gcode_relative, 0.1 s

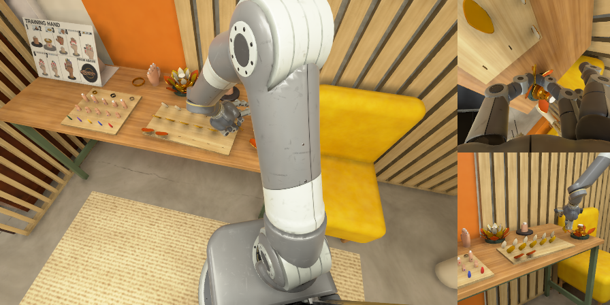R 578 10 114, 29 -48 -83, 41 -72 56, 0, tips 0 -11 175, 30 95 176, 0 9 177, -30 102 173. Base. Head -10 56. Camera 10 144 771, 55 -10 -83, -17 -98 0

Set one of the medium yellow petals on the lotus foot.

G91 G1 X-2.0 Y-11.9 Z3.7 A0.4 B0.0 C-8.6 S0.0
